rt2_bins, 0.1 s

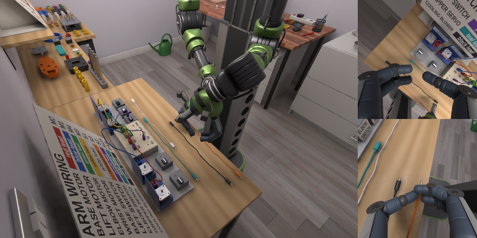R 288 46 844, 2 -58 -81, -93 -31 20, 0, tips 0 -6 129, 12 2 128, -12 13 132. L 428 312 1027, 28 10 -96, 60 -80 9, 17, tips 0 18 130, 12 -17 130, -12 -16 130. Base. Camera 722 606 1502, -43 -57 -70, -81 59 2

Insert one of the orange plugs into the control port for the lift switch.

0 129 120 135 145 118 118 255 128 128 128 128 128 128 128 127 128 128 128 128 128 128 128 219 128 128 128 128 128 128 128 128 128 128 128 128
